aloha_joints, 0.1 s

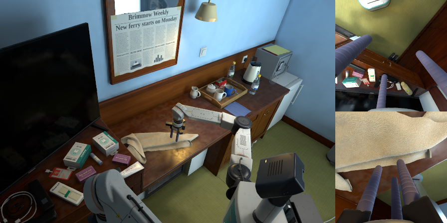R joints 81 107 99 100 57 110 -6, 377 -687 93, 0 0 -100, -60 -80 0, 42. L joints 152 22 51 72 10 -128 82, 574 147 481, 0 0 -100, 0 100 0, 116. Torso joints 653. Camera 453 425 1205, 0 -78 -62, -99 -7 9
[2.648, 0.380, 0.895, 1.256, 0.170, -2.235, 1.427, 1.00, 1.416, 1.874, 1.737, 1.742, 1.000, 1.923, -0.110, 0.36, 0.653]

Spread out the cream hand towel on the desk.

[2.649, 0.375, 0.893, 1.246, 0.180, -2.245, 1.429, 1.00, 1.336, 1.926, 1.784, 1.713, 1.048, 1.886, -0.325, 0.36, 0.650]
